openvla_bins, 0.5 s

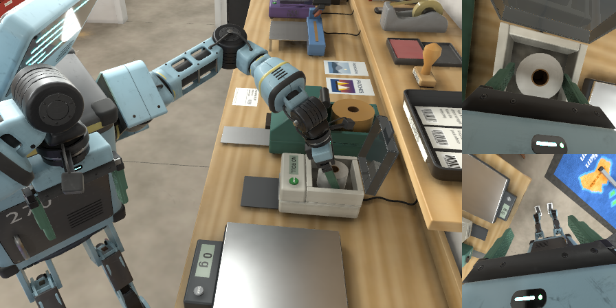R -227 92 634, 1 78 63, -79 39 -48, 110. L 287 53 1125, 43 74 52, -12 62 -78, 93. Camera 1753, -1 -78 -63

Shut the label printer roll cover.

128 128 128 128 128 128 255 138 77 85 126 140 113 198
